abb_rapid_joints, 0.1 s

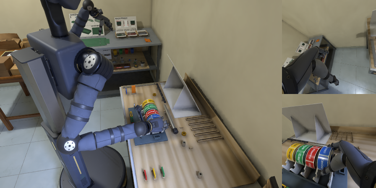R joints -49 8 35 123 71 -34 3, 292 -377 104, 47 48 -74, 78 -61 10, 85, tips 13 -2 126, 30 98 127, 2 97 129, -14 120 117, -31 110 99. L joints 52 39 -13 115 46 -115 27, 528 295 421, 0 0 -100, -100 0 0, 96, tips 15 12 123, 21 -106 124, 4 -106 125, -13 -107 122, -28 -104 102. Torso joints 788. Base. Camera -305 -808 891, 58 53 -62, 67 -75 -1
T_ROB_R: MoveAbsJ [-48.7,8.0,35.0,122.6,70.5,-34.1,3.4], vmax, fine, tool0;
T_ROB_R: g_MoveTo 84.8;
T_ROB_R: Set_thumb [13.2,-2.1,125.6];
T_ROB_R: Set_index [29.8,98.0,126.6];
T_ROB_R: Set_middle [1.5,97.4,128.6];
T_ROB_R: Set_ring [-13.7,119.7,116.8];
T_ROB_R: Set_little [-31.0,110.0,98.5];
T_ROB_L: MoveAbsJ [52.0,39.1,-12.6,114.7,45.9,-115.0,27.5], vmax, fine, tool0;
T_ROB_L: g_MoveTo 96.0;
T_ROB_L: Set_thumb [15.0,12.0,123.1];
T_ROB_L: Set_index [21.1,-105.7,124.2];
T_ROB_L: Set_middle [4.0,-106.2,125.3];
T_ROB_L: Set_ring [-12.6,-106.9,121.5];
T_ROB_L: Set_little [-28.2,-104.4,102.2];
Set_torso [788.3];
Set_base [0.0,0.0,0.0];

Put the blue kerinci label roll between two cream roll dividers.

T_ROB_R: MoveAbsJ [-48.5,8.2,34.7,121.9,71.1,-33.7,2.6], vmax, fine, tool0;
T_ROB_R: g_MoveTo 69.8;
T_ROB_R: Set_thumb [15.9,26.4,127.7];
T_ROB_R: Set_index [28.0,82.7,129.5];
T_ROB_R: Set_middle [1.7,85.6,128.9];
T_ROB_R: Set_ring [-14.3,119.6,116.8];
T_ROB_R: Set_little [-31.6,111.7,97.8];
Set_base [-0.3,0.0,0.0];
